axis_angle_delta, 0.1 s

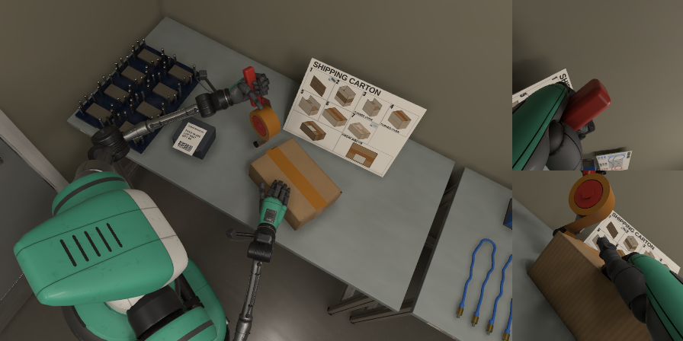R 515 23 892, 49 37 -79, 61 50 61, 0, tips 55 104 75, 17 111 121, -1 114 123, -17 109 121, -32 105 102. L 658 269 1157, 48 -73 49, -88 -45 18, 47, tips -27 22 105, 20 -39 65, 5 -39 65, -11 -34 62, -22 -38 63. Base. Camera 133 -268 2122, 30 30 -91, 82 -57 8

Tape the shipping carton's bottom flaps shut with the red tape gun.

right position: 0.1 -0.5 -0.6; rotation: -0.39 0.90 -0.20 2.5; gripper: 0.0; thumb: 0.1 0.0 0.0; index: 0.7 -0.3 0.2; middle: 0.7 -1.0 0.3; ring: 0.7 -1.0 0.3; little: 0.0 0.0 0.0
left position: -0.3 -1.6 0.0; rotation: 0.92 0.32 -0.22 4.9; gripper: 4.8; thumb: 0.0 0.3 -0.2; index: 0.0 -0.1 -0.5; middle: 0.0 -0.2 -0.4; ring: 0.0 -0.1 -0.2; little: 0.1 -0.1 -0.2
base: 0.0 0.0 0.0
